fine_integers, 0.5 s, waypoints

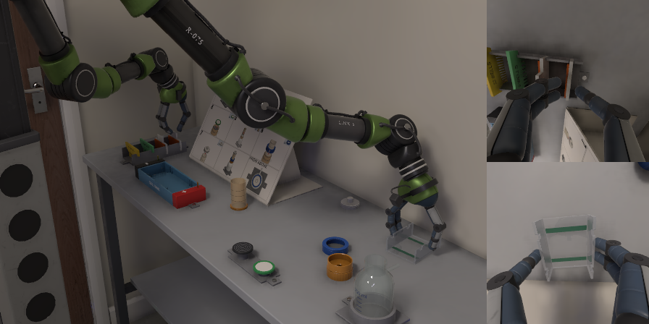R 580 -537 836, 0 0 -100, 5 100 0, 75, tips 0 -47 145, 12 45 147, -12 45 146. L 602 355 875, -7 1 -100, 98 -17 -7, 21, tips 0 20 146, 12 -18 147, -12 -18 147. Base. Camera -499 -1122 1532, 63 67 -39, 72 -70 -3
58024,-53660,83576,-733,-31392,43,7540,0,-4726,14548,1152,4530,14661,-1151,4517,14640,60159,35471,87547,-23639,-19861,701,2107,0,1972,14571,1152,-1845,14671,-1151,-1845,14670,0,0,0

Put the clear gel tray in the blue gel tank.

57438,-52835,88653,-736,-31415,-82,5874,0,-3349,14447,1151,3541,14661,-1152,3578,14641,60114,35498,86420,-23659,-19882,613,2120,0,1925,14581,1151,-1803,14641,-1152,-1803,14641,8,9,5
